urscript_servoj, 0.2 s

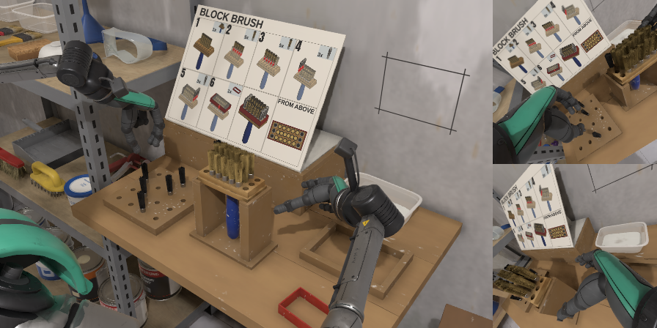R joints 57 47 -44 75 -71 55 -158, 614 -165 147, -19 86 -47, 98 13 -17, 96, tips 15 -12 123, 21 106 124, 4 106 125, -13 107 122, -28 104 102. L joints 90 55 -75 116 61 -77 57, 528 149 193, 0 -4 -100, -100 8 0, 26, tips 15 -26 125, 24 -67 126, 6 -67 125, -10 -40 66, -21 -39 59. Torso joints 232. Base. Camera -27 -575 692, 66 54 -53, 63 -78 -1
servoj([0.9978, 0.8159, -0.7634, 1.3170, -1.2320, 0.9543, -2.7572]) # right
rq_move(0) # right
set_thumb([0.015, -0.012, 0.123]) # right
set_index([0.021, 0.106, 0.124]) # right
set_middle([0.004, 0.106, 0.125]) # right
set_ring([-0.013, 0.107, 0.122]) # right
set_little([-0.028, 0.104, 0.102]) # right
servoj([1.5718, 0.9681, -1.3035, 2.0241, 1.0564, -1.3400, 0.9960]) # left
rq_move(186) # left
set_thumb([0.015, -0.026, 0.125]) # left
set_index([0.024, -0.067, 0.126]) # left
set_middle([0.006, -0.067, 0.125]) # left
set_ring([-0.010, -0.040, 0.066]) # left
set_little([-0.021, -0.039, 0.059]) # left
set_torso([0.232])
set_base([0.000, 0.000, 0.0000])

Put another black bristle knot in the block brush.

servoj([1.4970, 1.0072, -1.3477, 2.0858, 0.9359, -1.3283, 1.0827]) # left
set_thumb([0.015, -0.027, 0.124]) # left
set_middle([0.006, -0.068, 0.126]) # left
set_ring([-0.010, -0.040, 0.067]) # left
set_little([-0.021, -0.039, 0.060]) # left
set_base([0.000, 0.000, 0.0001])
